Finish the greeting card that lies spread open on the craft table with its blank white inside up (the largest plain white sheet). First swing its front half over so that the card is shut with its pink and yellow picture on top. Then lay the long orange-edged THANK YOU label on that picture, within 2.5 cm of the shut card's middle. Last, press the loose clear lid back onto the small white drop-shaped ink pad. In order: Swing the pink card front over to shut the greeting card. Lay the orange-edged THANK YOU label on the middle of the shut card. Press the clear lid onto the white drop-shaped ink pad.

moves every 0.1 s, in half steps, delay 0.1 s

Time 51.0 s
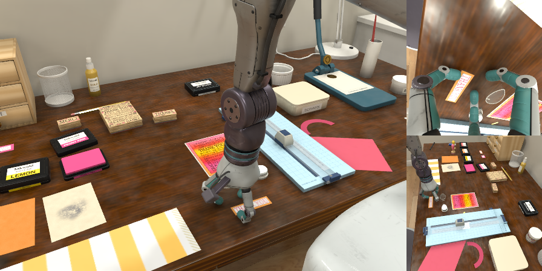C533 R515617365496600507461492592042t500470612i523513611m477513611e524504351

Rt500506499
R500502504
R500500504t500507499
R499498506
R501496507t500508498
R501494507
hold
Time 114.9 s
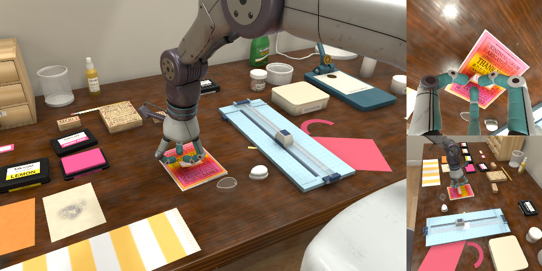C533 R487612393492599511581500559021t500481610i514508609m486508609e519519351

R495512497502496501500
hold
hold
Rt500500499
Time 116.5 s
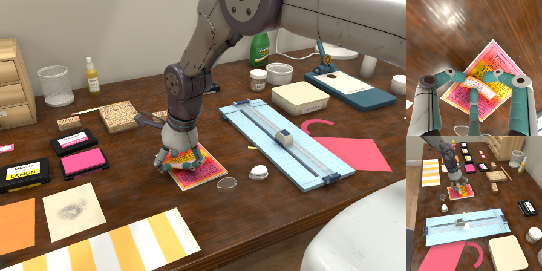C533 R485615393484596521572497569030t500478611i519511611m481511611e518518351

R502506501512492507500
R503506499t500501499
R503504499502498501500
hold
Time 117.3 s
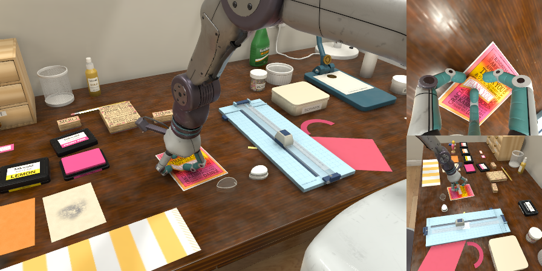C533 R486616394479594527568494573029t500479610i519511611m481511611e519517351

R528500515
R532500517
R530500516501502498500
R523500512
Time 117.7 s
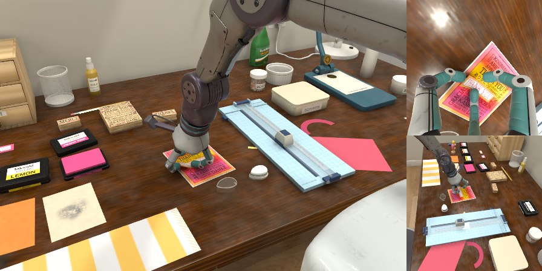C533 R491616397480594528568492573030t500478611i519511611m481511611e521516352

R516500509
Rt500500499
Rm499500501
hold
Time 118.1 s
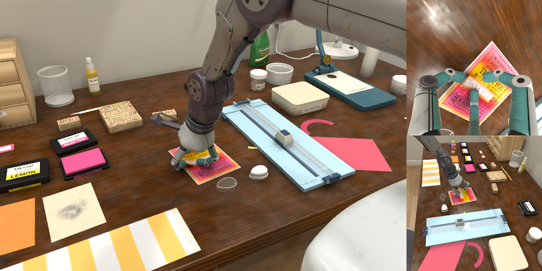C533 R493616398481594529569492572030t500478611i519511611m481511611e523516353

R503500499
hold
Rt500497501i502501500m496502502
R500500500
R497500501t500494501i504502500m493504502
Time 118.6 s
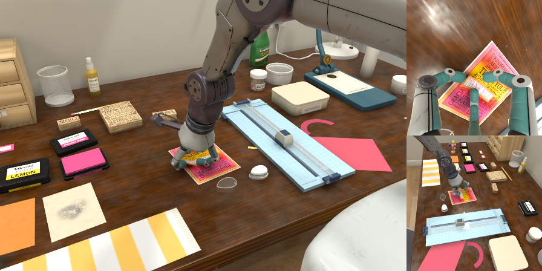C533 R493616398481594529569492572030t500478611i519511611m482511611e523516353

R496500500t500494500m492504502
R496500500i504502500m490506501
R496500500
R496500500t500498500i504502500m490506501
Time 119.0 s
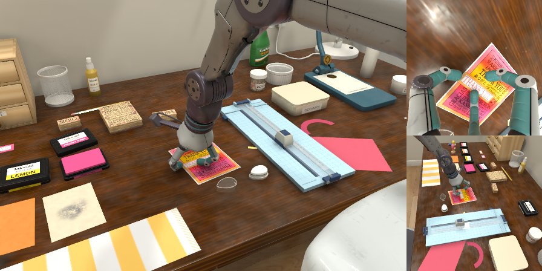C533 R492616398481594529569492572040t500472611i523513611m478513611e522516353

R496500500t500498500m491505502
R497500501m492505502
hold
hold
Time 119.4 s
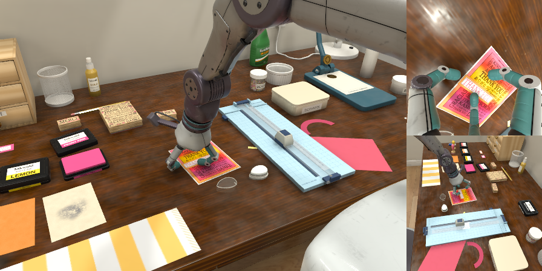C533 R491616399481594528569492572048t500470611i526515611m472516610e522517353

hold
R501494498m495503503
R502482496500496500500
R506468494503482495500m497502503
R512456491504468488500m502499500
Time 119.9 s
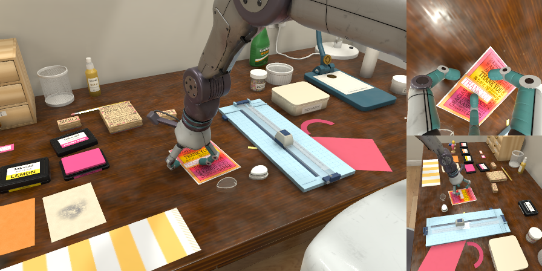C533 R491615399481594528568492573052t500469611i527515611m468518612e522516353

R516458488504454484500m505497499
R517466484504446480500m505497498
R520476484504438480500
R523480483503432477500m502499499
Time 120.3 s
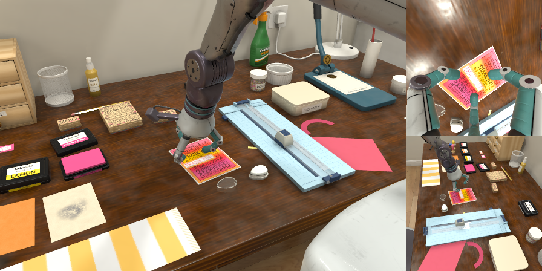C533 R493607396483595526543484589050t500469611i527515611m471516612e523508352

R524484481503426477500
R525488479503422477500
R526492478503420477500
R526494478501416478500
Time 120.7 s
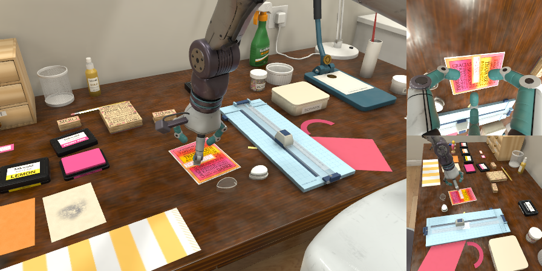C533 R498604392486597521493478597048t500469611i527515611m473516611e525503351

R528498477499414477500
R527500478500412479500
R527502478499412481500
R526504478498414483500
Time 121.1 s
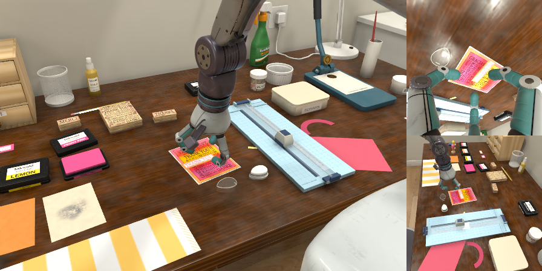C533 R503604388491599514437483576048t500469611i527515611m473516611e526500351

R527506478495416484500
R527506478494418486500
R525508479495420488500
R522510480494424490500
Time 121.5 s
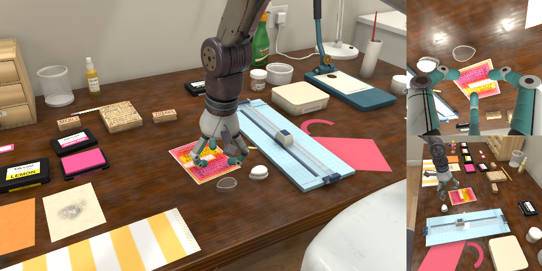C533 R508605383495600508404493528048t500469611i527515611m473516611e527500352

R521512482495432493500
R520512484494438494500
R518512487494446494500
R516512488495454497500
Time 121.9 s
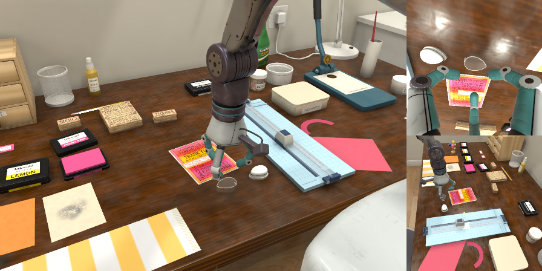C533 R511607380499600503402499480048t500469611i527515611m473516611e527501352

R509508491496472498500
R505502496
R503498499500498500500
hold
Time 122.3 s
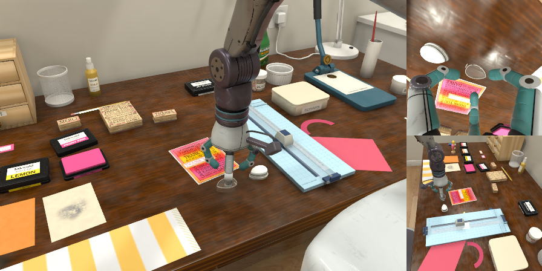C533 R513609378500600500409500459048t500469611i527515611m473516611e528502353

hold
R504514500500496500500
R506528501500494500500
R506534501500494500500
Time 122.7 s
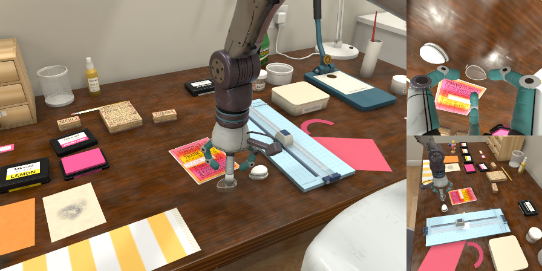C533 R514611378500600500410500457048t500469611i527515611m473516611e528503353

R504528500
R503520499
R503512499
hold
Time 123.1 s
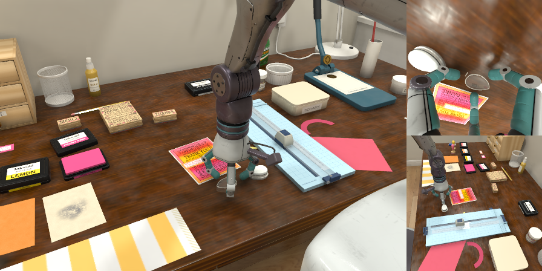C533 R514616378500600499411500455048t500469611i527515611m473516611e527508355

hold
Rt500504500i496498500m505497500
hold
Ri495497500
Rt500506500i495497500m504498500
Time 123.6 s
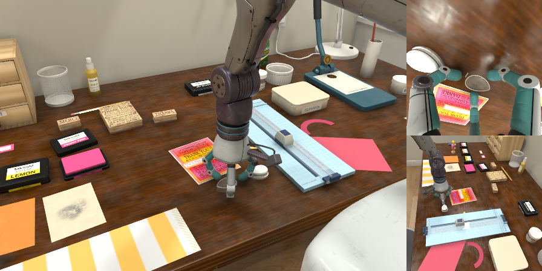C533 R514616378500600500411500455042t500472611i524514611m476514611e527508355

Ri495497500m504498500
Ri495497500m504498500
Rt500502500i495497500m504498500
Rt500502500i500500499m500500499
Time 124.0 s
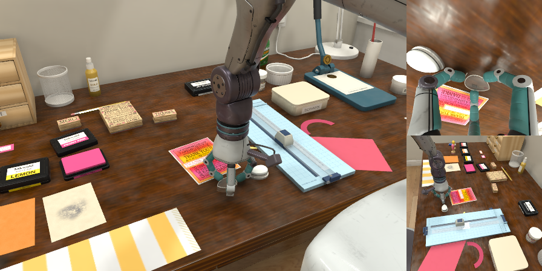C533 R514616378500600500411500455032t500478611i519511612m480511611e527508355

Rt500503500
Rt500499499i498499499m501499499
Rt500501498i493496497m506497498
Rt500505497i489494495m510494495
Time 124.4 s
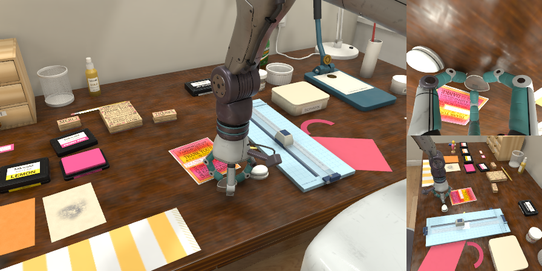C533 R514616378500600500411500455031t500479611i519511611m480512611e527508355

Rt500508496i487493492m513493493
hold
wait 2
R503492499
R503482499
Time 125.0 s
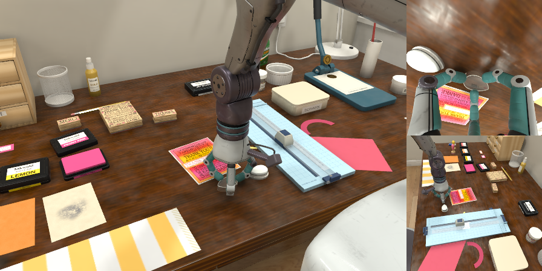C533 R514616378500600500411500455029t500479610i518510611m481511611e527508355

R510468503
R520462509
R536472517500502500500
R548486524
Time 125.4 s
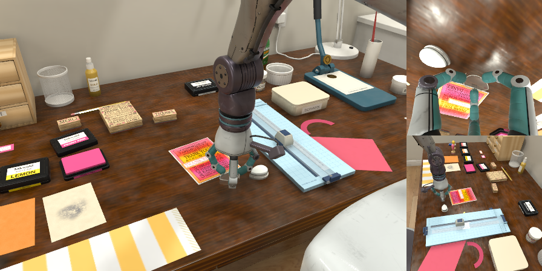C533 R516611379500600500411500455029t500479610i518510611m481511611e529504354

R556496528
R556500528
R552506526500502500500
R547510523
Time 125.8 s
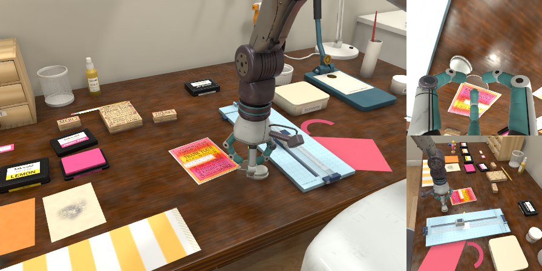C533 R526610384500600500410500456029t500479610i518510611m481511611e536503358

R531508514
hold
hold
hold
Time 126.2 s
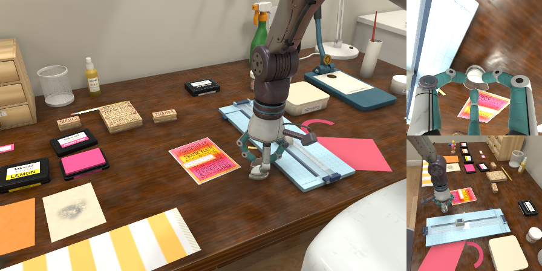C533 R532611387500600500410500457029t500479610i518510611m481511611e541504360

hold
R502504496
R500508496
R500512496
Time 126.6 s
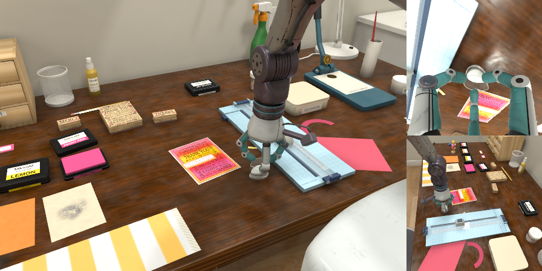C533 R532611387500600500410500457029t500479610i518510611m481511611e541505360

R501510498
R501510498
R503510499
hold
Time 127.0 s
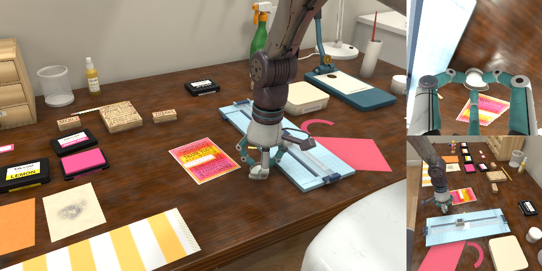C533 R531614387500600500410500457029t500479610i518510611m481511611e540506360

R503502499
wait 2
R503504499t500510495i483491489m517491489
R503506499i483490488m518490488
R501508498
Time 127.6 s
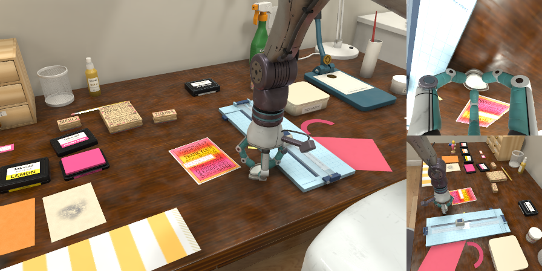C533 R531615387500600500410500457029t500479610i518510611m481511611e540507360

R501510498
hold
R503508499
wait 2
R503504499t500509496i484491490m516491490
R503498499t500508497i485492491m515492491
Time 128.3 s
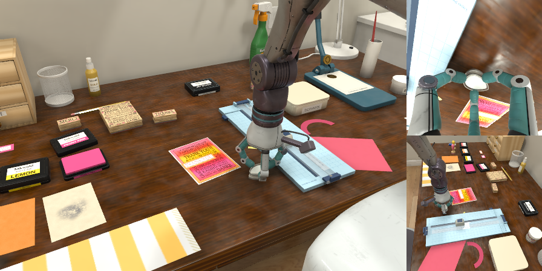C533 R531615387500600500410500457029t500479610i518510611m481511611e540508361

R503492499t500507497i486493492m514492492
R503488499t500506497i487493492m513493492
R503488499i488494492
R501494498i488494492m512493492
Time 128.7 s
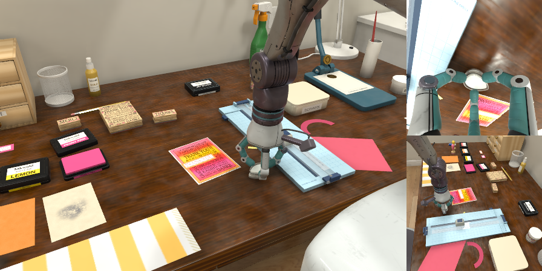C533 R531614387500600500410500457029t500479611i518510611m481511611e540506360

Ri488494493m512494493
Rt500505497i488494493
Ri488494493
R503502499t500509495i484491489m517491489
R503506499t500513493i480489484m521489484
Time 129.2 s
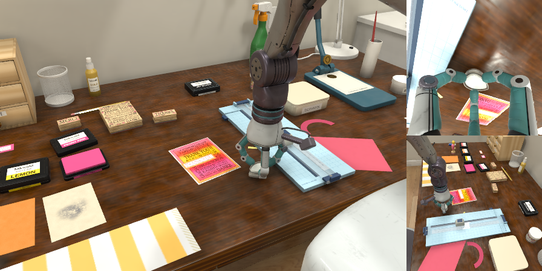C533 R531613387500600500410500457029t500479611i518510611m481511611e540506360

R503508499t500513492i479489483
R503506499i479489483
R503504499t500507496i488494493m512493493
Rt500499500i499500500m501500500
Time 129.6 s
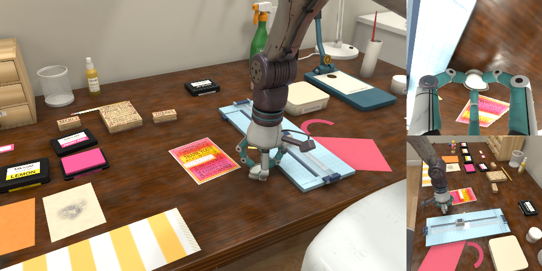C533 R531615387500600500410500457029t500480611i518510611m481511611e540507360

Rt500498500i502501500m498501500
Rt500495501i504502500m496502500
Rt500492500i508504500m494504500
Rt500494500
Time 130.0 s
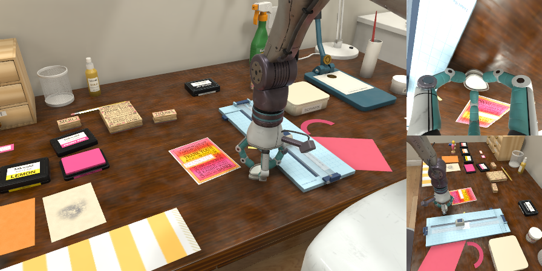C533 R531615387500600500410500457033t500477611i519511612m479512611e540507360

Ri504502500m498501500
hold
R501492498
R501482498
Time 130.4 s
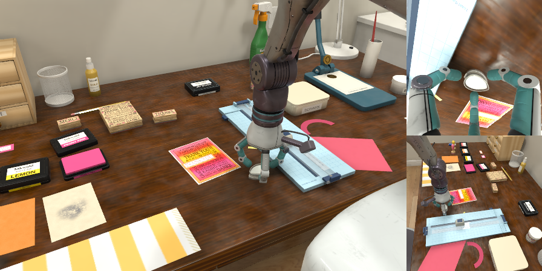C533 R531615387500600500410500457045t500471611i525515612m475515611e540507360

R503456495504500502500t500496503i503502502m496502502
R504422488510500503500
R507406479519500508500t500496504i506504506m494504506
R508414468528500511500t500495504
